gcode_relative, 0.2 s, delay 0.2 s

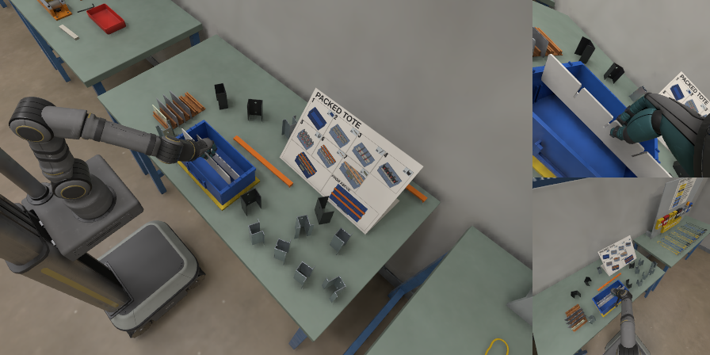R 432 -184 130, 9 7 -99, 99 3 10, 0, tips 13 34 105, 16 45 105, 4 45 105. Base. Camera 135 -785 1031, 36 38 -85, 73 -68 0

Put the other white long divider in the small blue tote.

G91 G1 X0.0 Y0.4 Z-3.0
